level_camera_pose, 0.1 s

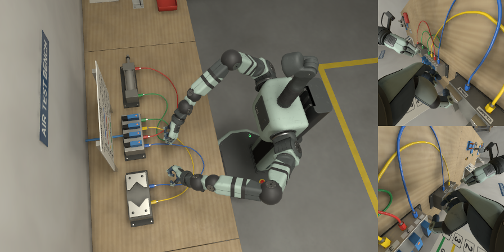R -39 1377 536, -70 72 1, 17 18 -97, 16, tips 14 19 91, 14 60 92, 5 36 62, -8 34 55. L -10 1378 326, -65 72 -24, 17 -18 -97, 17, tips 14 -19 90, 14 -59 92, 5 -37 62, -8 -34 55. Base. Camera 1522, 6 92 40, 100 -6 0
R490844384430572501517518403016t500500500i500500500m500500500r500500500 L497844332435572476517482403017t500500500i500500500m500500500r500500500 B500500500

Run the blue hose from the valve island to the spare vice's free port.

R492844384431572501517518403016 L499844332435572476517482403017m500500499
